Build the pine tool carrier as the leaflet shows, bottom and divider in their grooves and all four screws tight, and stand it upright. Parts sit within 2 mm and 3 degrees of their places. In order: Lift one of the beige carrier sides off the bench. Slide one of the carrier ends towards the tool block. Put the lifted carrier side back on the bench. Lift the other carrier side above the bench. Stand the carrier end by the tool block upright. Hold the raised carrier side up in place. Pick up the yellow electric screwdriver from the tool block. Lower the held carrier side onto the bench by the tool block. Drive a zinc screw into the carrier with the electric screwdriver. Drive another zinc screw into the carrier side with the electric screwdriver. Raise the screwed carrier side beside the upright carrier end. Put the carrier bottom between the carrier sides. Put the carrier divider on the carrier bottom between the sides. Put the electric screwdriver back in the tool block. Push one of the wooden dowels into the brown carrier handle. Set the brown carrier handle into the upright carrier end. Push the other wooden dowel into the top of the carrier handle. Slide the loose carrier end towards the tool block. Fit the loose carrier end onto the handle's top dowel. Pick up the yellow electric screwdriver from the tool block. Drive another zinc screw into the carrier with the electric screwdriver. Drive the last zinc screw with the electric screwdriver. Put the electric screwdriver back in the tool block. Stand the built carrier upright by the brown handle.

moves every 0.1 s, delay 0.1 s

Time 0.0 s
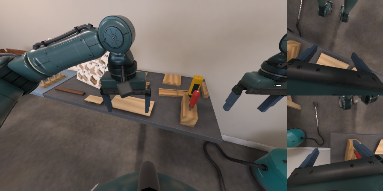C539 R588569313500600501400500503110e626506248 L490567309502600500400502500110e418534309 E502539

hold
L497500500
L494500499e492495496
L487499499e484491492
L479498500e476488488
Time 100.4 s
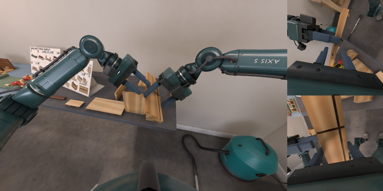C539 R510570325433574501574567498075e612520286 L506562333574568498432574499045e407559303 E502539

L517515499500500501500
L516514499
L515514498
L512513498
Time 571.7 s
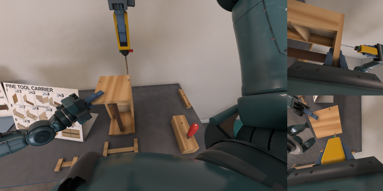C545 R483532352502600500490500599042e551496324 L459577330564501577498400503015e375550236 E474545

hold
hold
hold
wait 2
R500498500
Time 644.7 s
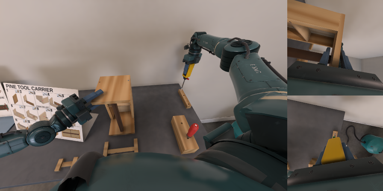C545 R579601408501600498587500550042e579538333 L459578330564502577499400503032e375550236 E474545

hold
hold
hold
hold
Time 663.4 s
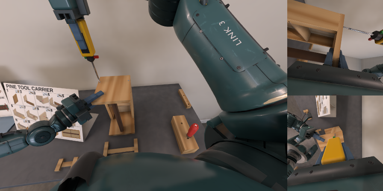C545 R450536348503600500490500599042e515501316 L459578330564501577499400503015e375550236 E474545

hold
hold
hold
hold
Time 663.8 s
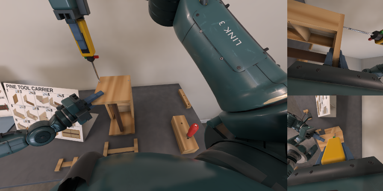C545 R450536348503600500490500599042e515501316 L459578330564501577499400503015e375550236 E474545

hold
hold
hold
R500500500
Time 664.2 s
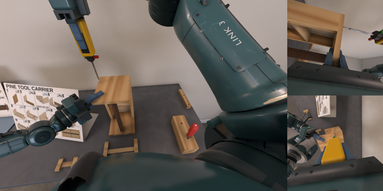C545 R450536348503600500490500599042e515501316 L459578330564501577499400503015e375550236 E474545

hold
R501501500
R501501500
R500501500
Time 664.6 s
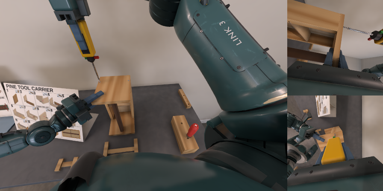C545 R450537348502600500490500599042e515501316 L459578330564501577499400503015e375550236 E474545

R499501499
R500501499
R500501500
hold
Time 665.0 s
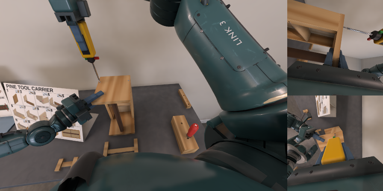C545 R450537348502600500490500600042e516501317 L459578330564501577499400503015e375550236 E474545

hold
hold
hold
R500499500
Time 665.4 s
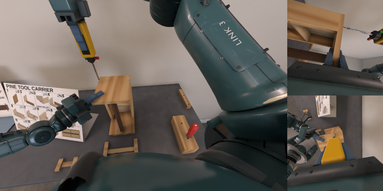C545 R450537348502600500490500599042e515501317 L459578330564501577499400503015e375550236 E474545

hold
hold
hold
hold
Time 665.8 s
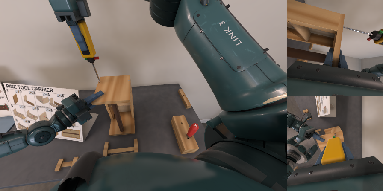C545 R450537348503600500490500599042e515501317 L459578330564501577499400503015e375550236 E474545

R500500500
R500502500
R500503500
R500504500
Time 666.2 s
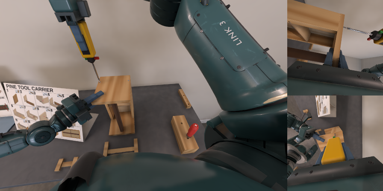C545 R450537348502600500490500600042e516501317 L459578330564501577499400503015e375550236 E474545

hold
hold
hold
hold
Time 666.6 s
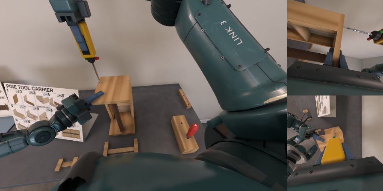C545 R450537348502600501490499599042e516501317 L459578330564501577499400503015e375550236 E474545

hold
hold
hold
hold
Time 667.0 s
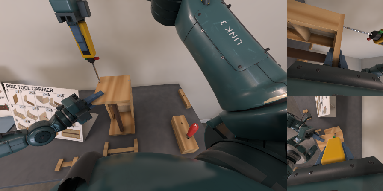C545 R450537348502600501490499599042e516501317 L459578330564501577499400503015e375550236 E474545

hold
hold
R499504500
hold
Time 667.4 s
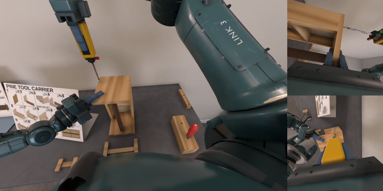C545 R450537348502600501490499599042e516501317 L459578330564501577499400503015e375550236 E474545

hold
R500504500
hold
hold
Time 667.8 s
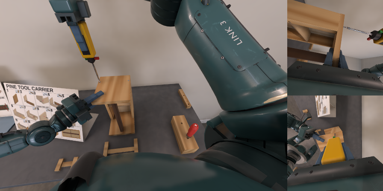C545 R450538348502600501490499599042e516501317 L459578330564501577499400503015e375550236 E474545

hold
hold
hold
hold
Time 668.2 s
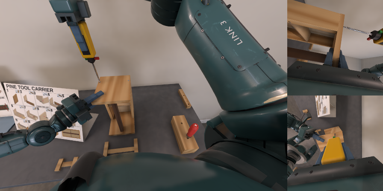C545 R450538348502600501490499599042e516501317 L459578330564501577499400503015e375550236 E474545

R500499500500500500500
hold
hold
hold
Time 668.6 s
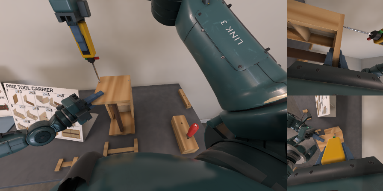C545 R450537348502600501489499599042e516501317 L459578330564501577499400503015e375550236 E474545

hold
R500501500
R500503500
R500504500
R500504500
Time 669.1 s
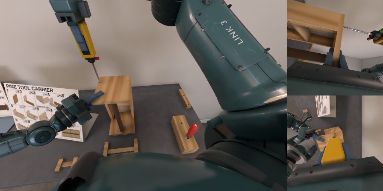C545 R450538348502600501490499599042e516501317 L459578330564501577499400503015e375550236 E474545

R499505500
R499506501
R500507501
hold
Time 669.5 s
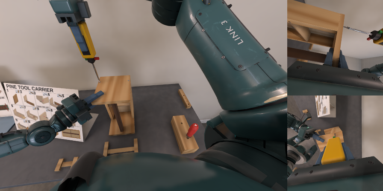C545 R450538348502600501490499599042e517501317 L459578331564501577499400503015e375550236 E474545

hold
R499508500
hold
R499508501499500499500
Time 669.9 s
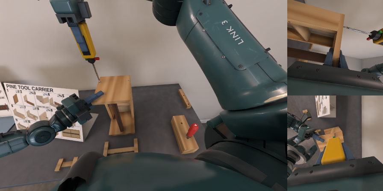C545 R450538348502600502489498599042e517501318 L459578331564501577499400503015e375550236 E474545

hold
hold
R499508500
hold
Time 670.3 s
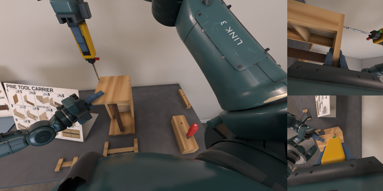C545 R450538348502600501489499599042e516501318 L459578331564501577499400503015e375550236 E474545

R500509500
hold
hold
R499509502498501499500
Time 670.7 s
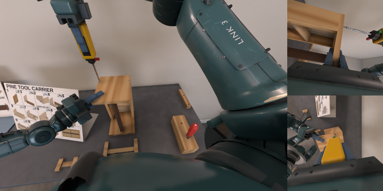C545 R450538348502600502489498599042e517501318 L459578331564501577499400503015e375550236 E474545

R499509502
R499510501
hold
R500510500
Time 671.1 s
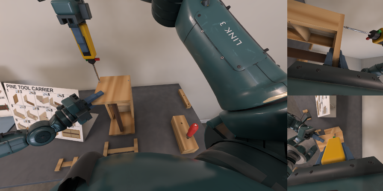C545 R450539348502600501489499599042e516502318 L459578331564501577499400503015e375550236 E474545

hold
hold
R499510501
hold
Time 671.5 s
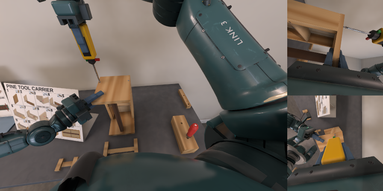C545 R450539348502600501489499599042e517501318 L459578331564501577499400503015e375550236 E474545

R499511500
hold
R500511500
hold
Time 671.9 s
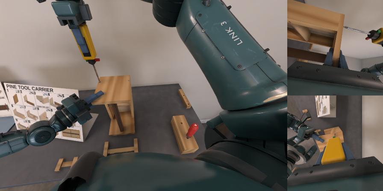C545 R450539348502600501489499599042e517501318 L459578331564501577499400503015e375550236 E474545

hold
R499511500
R498512501498501498500
hold
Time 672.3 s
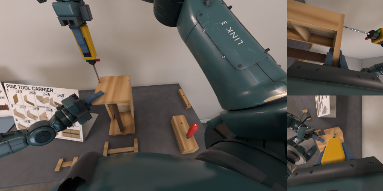C545 R450539348501600501489499599042e517502318 L459578331564501577499400503015e375550236 E474545

R499512501
hold
R500512500
hold
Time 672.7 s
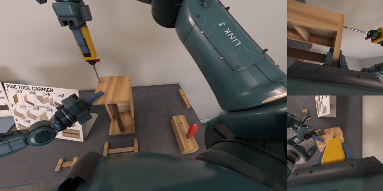C545 R450540349502600501489500599042e516502318 L459578331564501577499400503015e375550236 E474545

R500512500
R500512501
hold
R499512501
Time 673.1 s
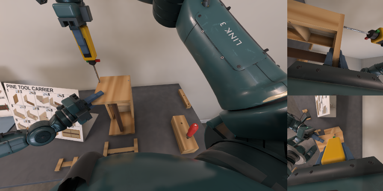C545 R450540349502600501489500599042e517502319 L459578331564501577499400503015e375550236 E474545

hold
hold
R500512501
hold
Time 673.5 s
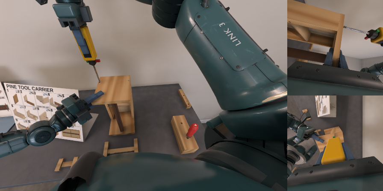C545 R450540349502600501489500599042e517502319 L459578331564501577499400503015e375550236 E474545

R500512500
hold
R499512501
R499512501
